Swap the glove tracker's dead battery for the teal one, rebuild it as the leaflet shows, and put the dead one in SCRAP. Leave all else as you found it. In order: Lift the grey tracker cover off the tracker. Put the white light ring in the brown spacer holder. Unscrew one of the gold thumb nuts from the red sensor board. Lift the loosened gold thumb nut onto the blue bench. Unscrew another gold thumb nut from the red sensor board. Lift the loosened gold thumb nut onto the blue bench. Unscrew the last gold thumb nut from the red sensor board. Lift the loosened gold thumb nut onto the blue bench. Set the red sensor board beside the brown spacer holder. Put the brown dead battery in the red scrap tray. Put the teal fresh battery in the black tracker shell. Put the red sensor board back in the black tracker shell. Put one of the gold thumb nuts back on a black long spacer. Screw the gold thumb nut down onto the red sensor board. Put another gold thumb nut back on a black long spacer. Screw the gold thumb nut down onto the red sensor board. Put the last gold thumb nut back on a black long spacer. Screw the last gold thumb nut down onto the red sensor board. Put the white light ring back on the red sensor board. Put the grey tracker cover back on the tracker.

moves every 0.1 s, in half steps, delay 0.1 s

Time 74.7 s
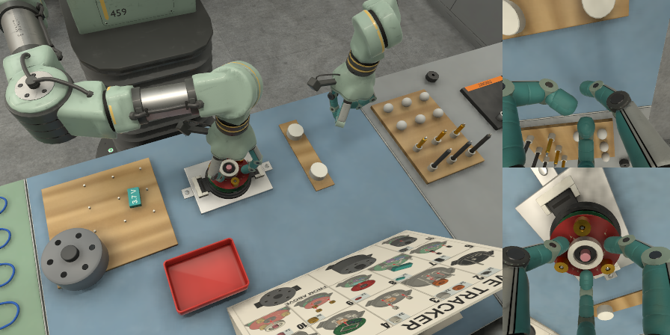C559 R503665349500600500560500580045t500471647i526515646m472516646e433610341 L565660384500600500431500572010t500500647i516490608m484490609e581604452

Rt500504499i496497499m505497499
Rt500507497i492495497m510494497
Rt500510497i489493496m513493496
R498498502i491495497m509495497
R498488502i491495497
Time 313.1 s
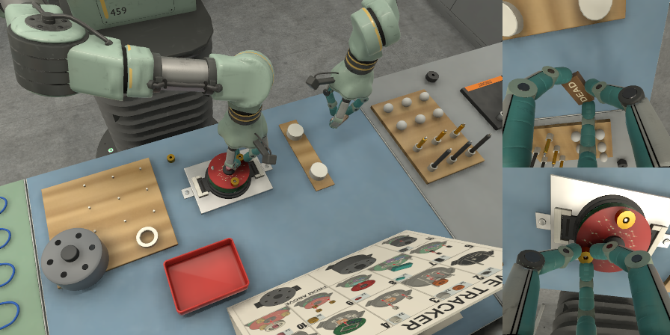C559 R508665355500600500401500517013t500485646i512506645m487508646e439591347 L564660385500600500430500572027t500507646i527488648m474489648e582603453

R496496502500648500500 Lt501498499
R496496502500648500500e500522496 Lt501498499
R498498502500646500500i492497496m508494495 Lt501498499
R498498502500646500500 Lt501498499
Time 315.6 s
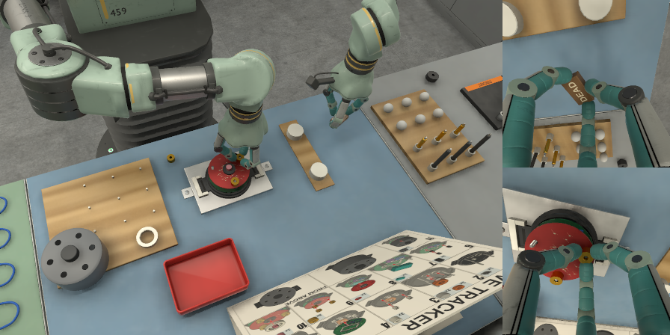C559 R508665355500600500600500510013t500485646i512507645m487508646e439601345 L564660385500600500430500572027t500507646i526488648m474489648e582603453

Lt501498499
Ri495498498 Lt501498499
R498494502500498498500t500502499i497499499m503498499 Lt501498499
R498488502t500501500i499500500m501500500 Lt501498499
R498484502500484500500t500498500i501501500m499501500 Lt501498499
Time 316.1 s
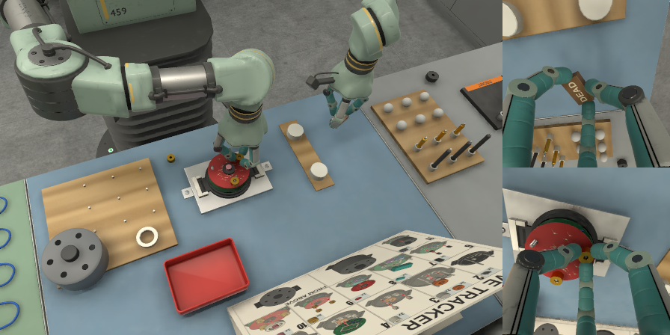C559 R508664355500600500599500510014t500485646i513507646m487508646e438600345 L564660385500600500430500572027t500507646i526488648m474489648e582603453

R496478500500462500500t500498500i502501500m498501500 Lt501498499
R496480500500430500500 Lt501498499
R496486500500396500500t500498500i503501500m498501500 Lt501498499
R496490502500372500500t500498500i503501500m498501500 Lt501498499
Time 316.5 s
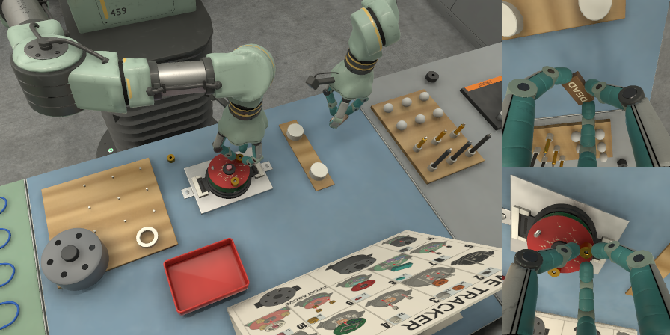C559 R508661355500600500593500537018t500483646i514508646m485509646e438597345 L564660385500600500430500572027t500507646i526488648m474489648e582603453

R498494502500358500500 Lt501498499
R498496502500354500500i502501501 Lt501498499
R498498502500354500500t500499501 Lt501498499
R498498502500354500500 Lt501498499
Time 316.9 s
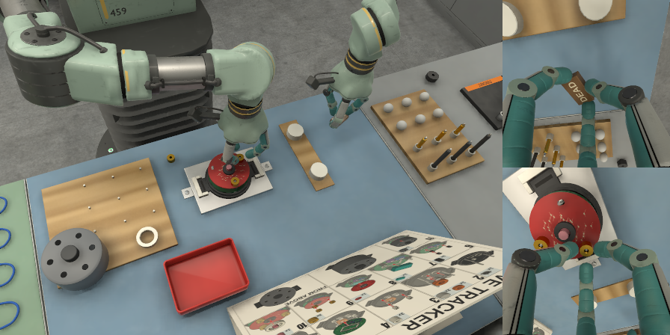C559 R508661355500600500535500594022t500481646i517509646m483510646e438593346 L564660385500600500430500572027t500507646i526488648m474489648e582603453

R498496500500354500500 Lt501498499
R496496502498354500500 Lt501498499
R496498502500354500500 Lt501498499
R496498502500354500500 Lt501498499
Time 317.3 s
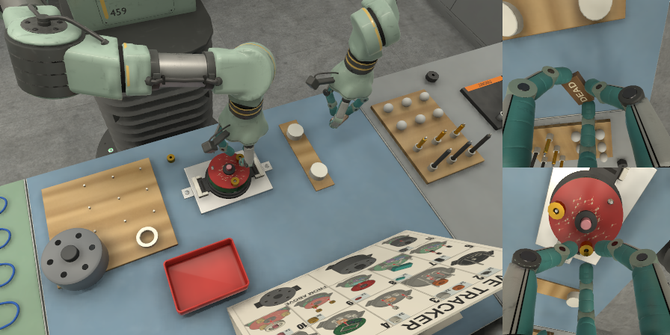C559 R508661355500600500450500586023t500480647i518510647m483510646e439590347 L564660385500600500430500572027t500507646i526488648m474489648e582603453

R498498502500354500500 Lt501498499
R498496502500354498500 Lt501498499
R498496502500354500500 Lt501498499
R496498500500354500500 Lt501498499
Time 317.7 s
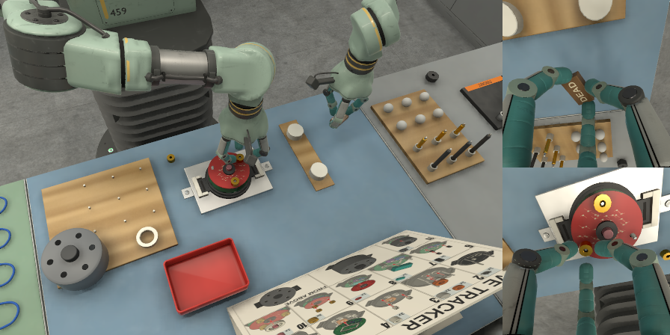C559 R508661355500600500401500516023t500480647i518510647m483510646e439588348 L564660385500600500430500572027t500507646i526488648m474489648e582603453

R498498502500354500500 Lt501498499
R498498502500354500500 Lt501498499
R498496502500354498500 Lt501498499
R496498502500352498500 Lt501498499
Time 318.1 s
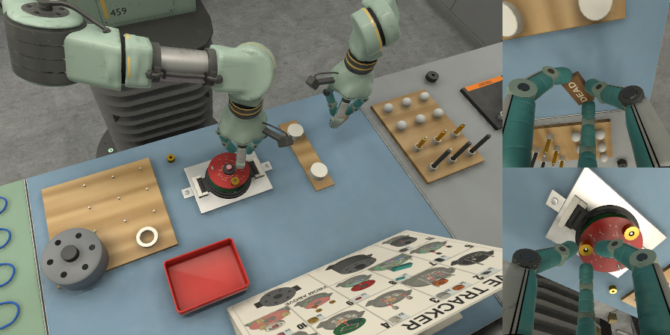C559 R508661355500600500425500434023t500480647i518510647m483510646e439587348 L564660385500600500430500572027t500507646i526488648m474489648e582603453

R496496500500352500500 Lt501498499
R496498500500354500500 Lt501498499
R498498502500354500500 Lt501498499
R498504502500354500500 Lt501498499
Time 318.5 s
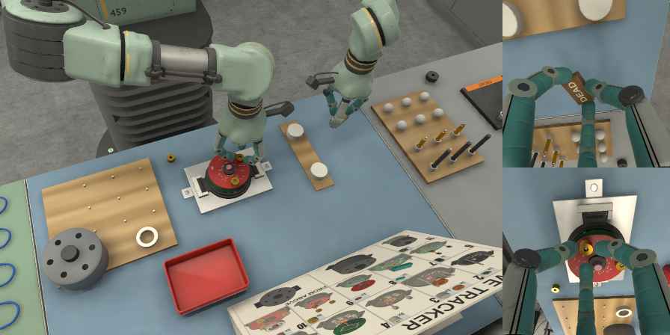C559 R508661355500600500503500400023t500480647i518510647m483510646e439586349 L564660385500600500430500572027t500507646i526488648m474489648e582603453

R498508502500354500500 Lt501498499
R498514502500380500500 Lt501498499
R496514502500428500500 Lt501498499
R496512502 Lt501498499
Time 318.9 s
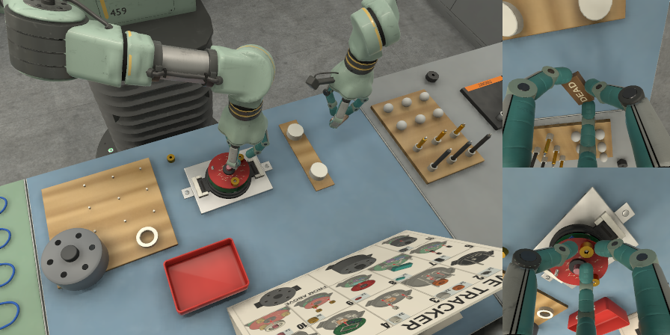C559 R508663355500600500574500433023t500480647i518510647m483510646e440586349 L564660385500600500430500572027t500507646i526488648m474489648e582603453

Lt501498499
R498502500500498500500 Lt501498499
Lt501498499
R498498502 Lt501498499
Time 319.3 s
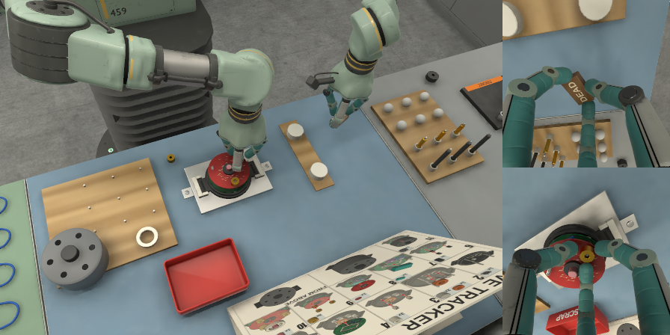C559 R508664355500600500579500438023t500480647i518510647m483510646e440587349 L564660385500600500430500572027t500507646i526488648m474489648e582603453

Lt501498499
R498496502500502498500t500505500i495498500m503498501 Lt501498499
R498496502500506498500 Lt501498499
R496496502500518500500m504498501 Lt501498499
R496498502500534500500t500504498i495497498m504498498 Lt501498499
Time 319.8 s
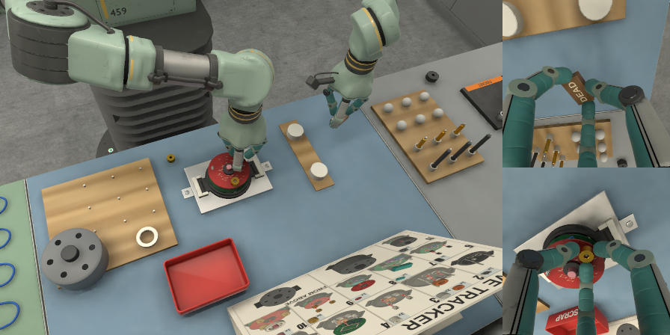C559 R508664355500600500578500437017t500484647i514508647m485508647e440587348 L564660385500600500430500572027t500507646i526488648m474489648e582603453

R496498502500564500500t500507497i492495496m508496496 Lt501498499
R498498502500600500500t500504498i494497497m504497497e502516496 Lt501498499
R498498502500628500500 Lt501498499
R498498500500642500500t500504498i493497496m504497497 Lt501498499
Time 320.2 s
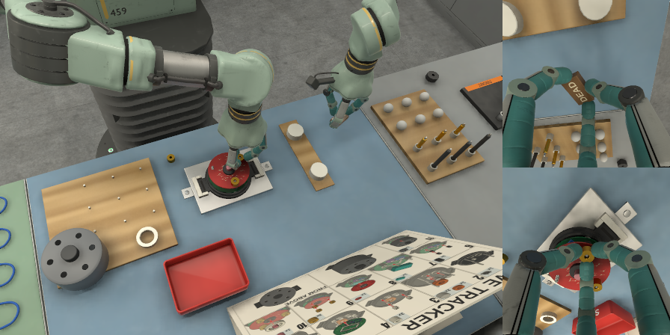C559 R508664355500600500544500410014t500486646i514507647m487508646e440588348 L564660385500600500430500572027t500507646i526488648m474489648e582603453

R498496500498646500500t500505498i492496496m506496497 Lt501498499
R498496500500646500500t500507497i490495495m508495496 Lt501498499
R496496502500646500500t500508496i489495494m509494495 Lt501498499
R496498502500648498500 Lt501498499
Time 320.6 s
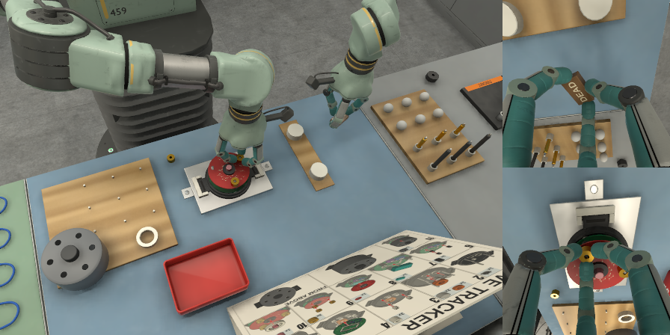C559 R508665355500600500460500409013t500486646i513507646m488508646e440590347 L564660385500600500430500572027t500507646i526488648m474489648e582603453

R496498502500648500500 Lt501498499
R496498502500648500500 Lt501498499
R498496500500646500500 Lt501498499
R498496500500646500500 Lt501498499
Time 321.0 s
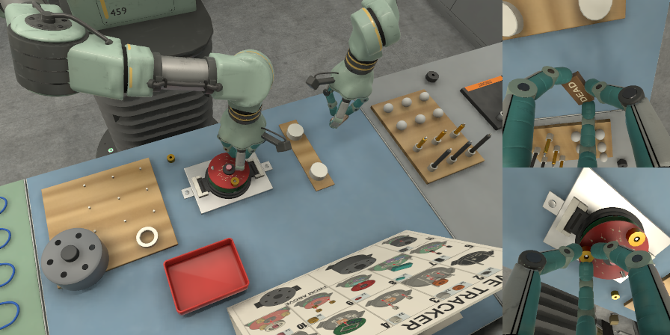C559 R508665355500600500403500474013t500486646i513507646m488507646e439591347 L564660385500600500430500572027t500507646i526488648m474489648e582603453

R496496502500646500500 Lt501498499
R496496502500648500500 Lt501498499
R496498502500648500500e502522496 Lt501498499
R496498502500646500500 Lt501498499
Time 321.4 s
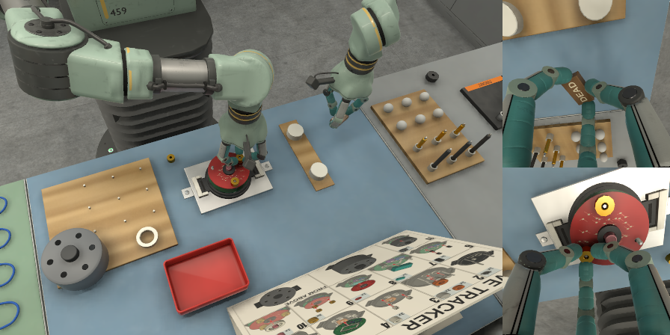C559 R508665355500600500419500558013t500486646i513507646m488507646e439593346 L564660385500600500430500572027t500507646i526488648m474489648e582603453

R496498502500646500500 Lt501498499i479504492
R496496502500646500500 Lt501498499
R496498502500648500500 Lt501498499
R498496502500648500500 Lt501498499
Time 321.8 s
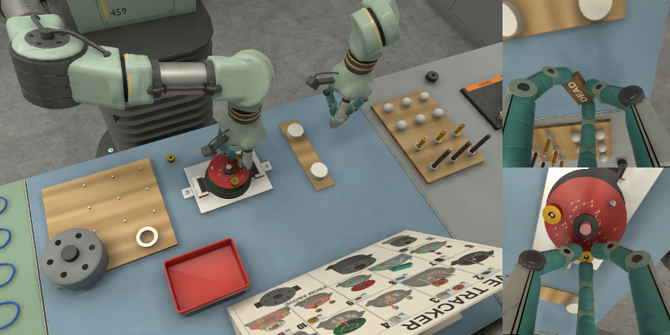C559 R508665355500600500482500598013t500486646i513507646m487507646e438596345 L564660385500600500430500572027t500507646i526488648m474489648e582603453

R498496502500648500500 Lt501498499
R496496502500646500500 Lt501498499
R496498502500646500500e500534496 Lt501498499
R496498502500646500500 Lt501498499
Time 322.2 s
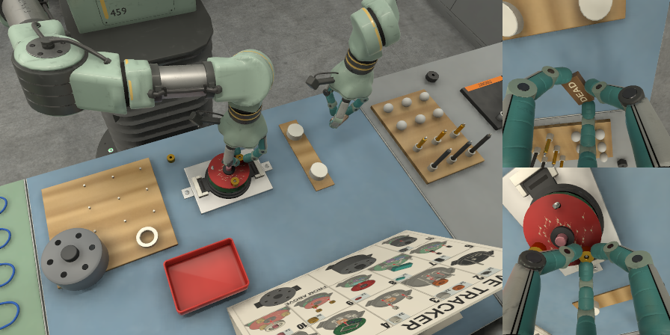C559 R508665355500600500573500568013t500486646i513508646m487507646e438600345 L564660385500600500430500572027t500507646i526488648m474489648e582603453

R498498502500620498500 Lt501498499
R498496500500574500500 Lt501498499
Lt501498499
R498496502500508500500t500505498i493496497m505497498 Lt501497499
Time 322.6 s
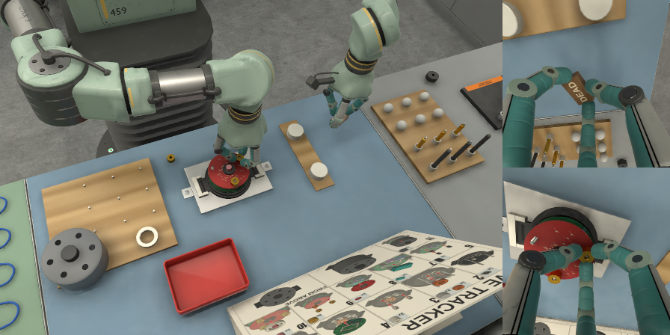C559 R508665355500600500599500511013t500486646i513508646m487507646e438603344 L564660385500600500430500572027t500507646i526488648m474489648e582603453

Lt501497499
Lt501498499
Rm506497497 Lt501498498
R498494502t500503499i496498499m503498499 Lt501498498
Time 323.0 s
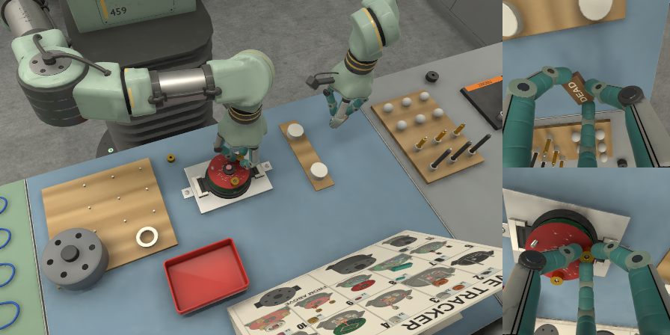C559 R508665355500600500600500510013t500486646i513508646m487508646e438603344 L564660385500600500430500572027t500507646i526488648m474489648e582603453

R498490502500496500500t500499500i500500499m500499500 Lt501498499
R498484502500484500500t500498500i501501500m499501500 Lt501498499
R498480502500462500500t500497500i502501500m498501500 Lt501498499
R496480502500430500500t500497500i503502500m497502500 Lt501497499
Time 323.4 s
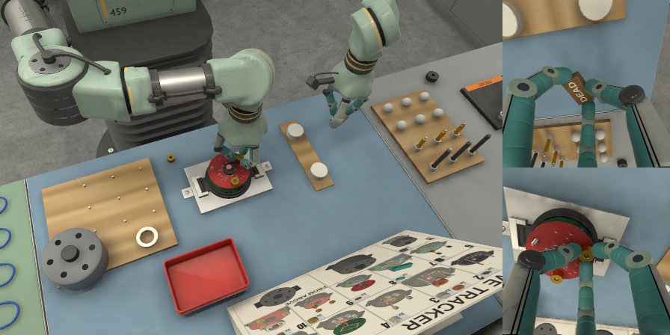C559 R508663355500600500599500515016t500484646i514508646m486508646e438602344 L564660385500600500430500572027t500507646i526488648m474489648e582603453

R496486500500396500500t500497500i503501500 Lt501498499
R496490500500372500500t500498500i502501500 Lt501498499
R498494500500358500500t500498500 Lt501498499
R498496502500354500500 Lt501498499
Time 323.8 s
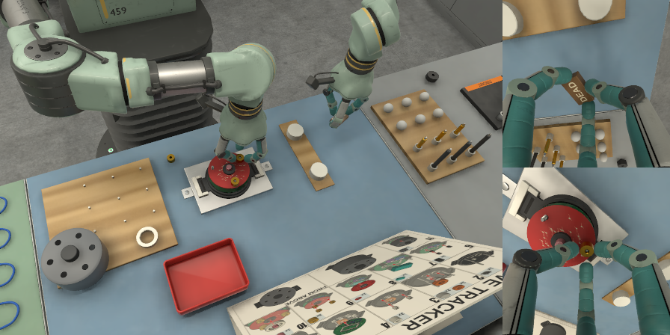C559 R508661355500600500578500562022t500481646i517510646m484509647e438598345 L564660385500600500430500572027t500507646i526488648m474489648e582603453

R498496502500354500500 Lt501498499
R498498502500354500500 Lt501498499
R496498502500354500500 Lt501498499
R498498502500354498500 Lt501498499
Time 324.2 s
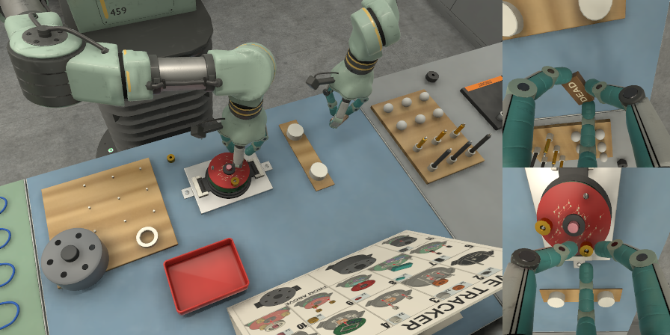C559 R508661355500600500491500600023t500480646i517510647m483510647e439593346 L564660385500600500430500572027t500507646i526488648m474489648e582603453

R496496502500354498500 Lt501498499
R498496502500354500500 Lt501498499
R496498502500354500500 Lt501498499
R498498502500354500500 Lt501498499
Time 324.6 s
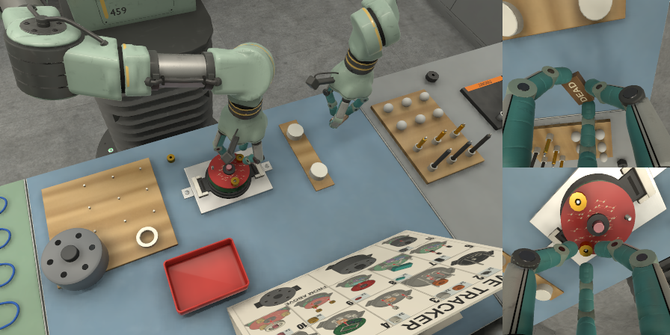C559 R508661355500600500418500557023t500480646i517510647m483510647e439590347 L564660385500600500430500572027t500507646i526488648m474489648e582603453

R498498502500354500500 Lt501498499
R498496500498354500500 Lt501498499
R498496502500354500500 Lt501498499
R496496502500354500500 Lt501498499
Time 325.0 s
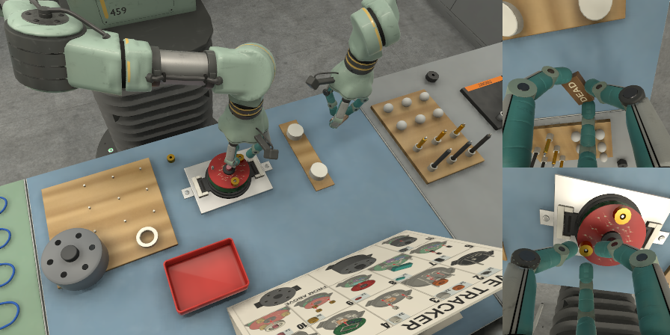C559 R508661355500600500404500473023t500480646i517510647m483510647e439588348 L564660385500600500430500572027t500507646i526488648m474489648e582603453

R498498502500354500500 Lt501498499
R496498502500354498500 Lt501498499
R498498500500354500500 Lt501498499
R496498500500354500500 Lt501498499
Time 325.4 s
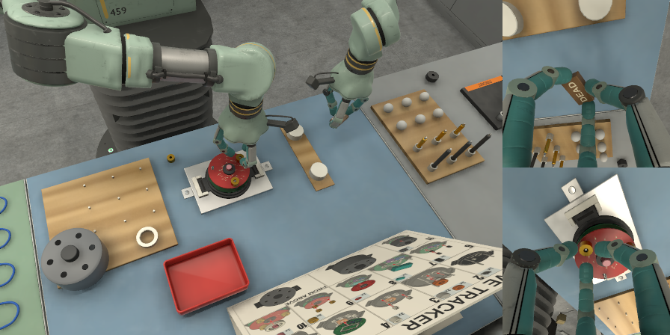C559 R508661355500600500460500408023t500480646i517510647m483510647e439587348 L564660385500600500430500572027t500507646i526488648m474489648e582603453

R498498502500354500500 Lt501498499
R498502502500354500500 Lt501498499
R498508502500354500500 Lt501498499
R496514502500380500500 Lt501498499
